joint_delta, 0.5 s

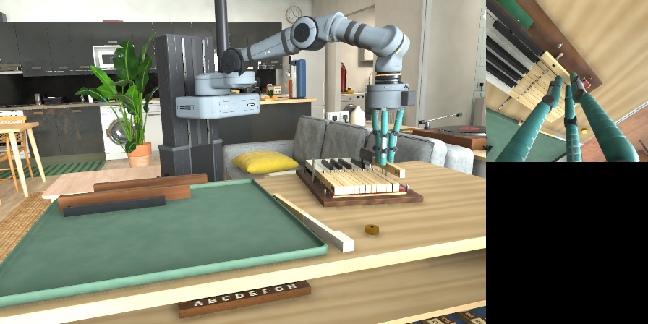R joints 1 -6 69 42 -24 82 23, 726 37 91, 0 0 -100, 66 75 0, 20. Torso joints 790. Base. Camera 1149 -894 303, -71 68 -21, 70 72 -4

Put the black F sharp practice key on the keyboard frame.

R503498501509510486502491 B500500500
